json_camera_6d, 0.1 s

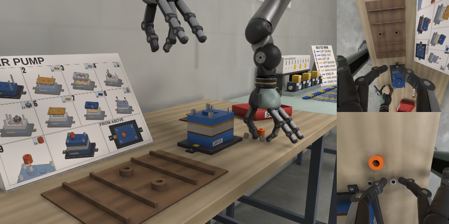R 285 70 920, 0 98 21, 75 14 -65, 24, tips 0 -22 145, 23 103 129, 0 20 147, -23 102 129. L -16 -148 659, 1 97 22, -63 -17 76, 24, tips 0 22 145, 23 -101 131, 0 -19 147, -23 -103 129. Base. Camera 287, -1 -98 -21
{"right": {"position": [0.285, 0.070, 0.920], "rotation": [0.661, -0.160, 0.733, 0.750, 0.137, -0.647], "gripper": 0.024, "thumb": [0.000, -0.022, 0.145], "index": [0.023, 0.103, 0.129], "middle": [0.000, 0.020, 0.147], "ring": [-0.023, 0.102, 0.129]}, "left": {"position": [-0.016, -0.148, 0.659], "rotation": [-0.779, 0.144, -0.610, -0.627, -0.169, 0.761], "gripper": 0.024, "thumb": [0.000, 0.022, 0.145], "index": [0.023, -0.101, 0.131], "middle": [0.000, -0.019, 0.147], "ring": [-0.023, -0.103, 0.129]}, "base": [0.000, 0.000, 0.000]}

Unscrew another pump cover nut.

{"right": {"position": [0.285, 0.063, 0.918], "rotation": [0.661, -0.159, 0.733, 0.750, 0.137, -0.647], "gripper": 0.024, "thumb": [0.000, -0.023, 0.145], "index": [0.023, 0.103, 0.129], "middle": [0.000, 0.020, 0.146], "ring": [-0.023, 0.102, 0.129]}, "left": {"position": [-0.002, -0.152, 0.673], "rotation": [-0.916, 0.095, -0.390, -0.402, -0.214, 0.891], "gripper": 0.024, "thumb": [0.000, 0.022, 0.145], "index": [0.023, -0.103, 0.129], "middle": [0.000, -0.020, 0.147], "ring": [-0.023, -0.103, 0.129]}, "base": [0.000, 0.000, 0.000]}
